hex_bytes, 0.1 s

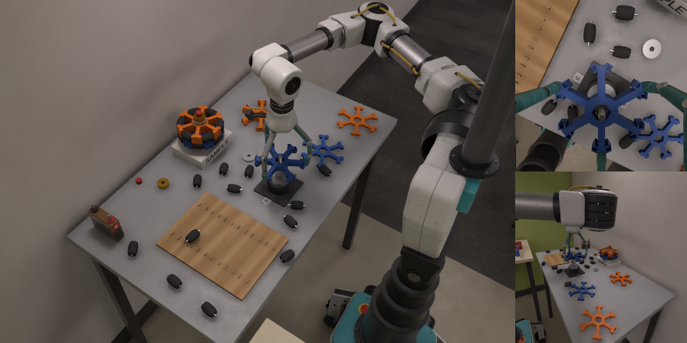R 59 1012 909, 0 100 0, 57 0 82, 131, tips 0 -71 200, 62 36 200, -63 37 200. Base. Camera 1931, 0 76 65, 100 0 0

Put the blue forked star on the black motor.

7FD80481E800800800563800800800800800800800800800800800800
